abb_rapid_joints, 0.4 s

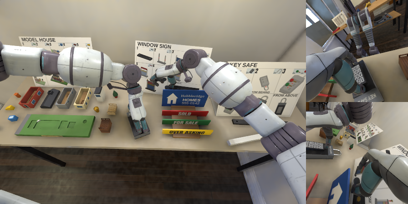R joints 69 22 -59 87 77 -64 -38, 691 100 101, 1 9 -100, 8 99 9, 18, tips 24 31 133, 25 85 135, 9 54 93. L joints 94 52 -106 109 112 -68 -97, 464 172 59, -1 0 -100, 81 59 -1, 79, tips 22 -7 153, 30 -106 155, 6 -107 154. Torso joints 512. Base. Head 14 54. Camera 160 17 693, 57 14 -81, 25 -97 0
T_ROB_R: MoveAbsJ [68.6,21.9,-59.0,86.7,76.6,-64.2,-37.6], vmax, fine, tool0;
T_ROB_R: g_MoveTo 18.0;
T_ROB_R: Set_thumb [24.2,31.2,133.0];
T_ROB_R: Set_index [25.3,85.0,135.4];
T_ROB_R: Set_middle [8.9,54.2,92.9];
T_ROB_L: MoveAbsJ [94.2,52.0,-105.5,109.5,112.1,-68.1,-97.1], vmax, fine, tool0;
T_ROB_L: g_MoveTo 78.8;
T_ROB_L: Set_thumb [21.9,-7.1,153.2];
T_ROB_L: Set_index [30.3,-105.8,154.7];
T_ROB_L: Set_middle [6.3,-106.7,154.1];
Set_torso [511.6];
Set_base [0.0,0.0,0.0];
Set_head [14.3,54.3];

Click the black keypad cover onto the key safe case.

T_ROB_R: MoveAbsJ [69.0,21.8,-58.9,86.7,76.6,-64.5,-37.5], vmax, fine, tool0;
T_ROB_R: g_MoveTo 18.6;
T_ROB_R: Set_thumb [24.3,30.7,133.5];
T_ROB_R: Set_index [25.4,85.8,135.4];
T_ROB_R: Set_middle [8.9,54.2,93.0];
T_ROB_L: MoveAbsJ [93.8,52.1,-105.5,109.1,111.7,-67.9,-97.4], vmax, fine, tool0;
T_ROB_L: g_MoveTo 63.8;
T_ROB_L: Set_thumb [22.3,-28.0,152.8];
T_ROB_L: Set_index [29.9,-94.5,154.6];
T_ROB_L: Set_middle [6.1,-100.5,154.3];
Set_torso [509.9];
Set_base [0.0,-0.1,0.0];
Set_head [14.2,54.2];
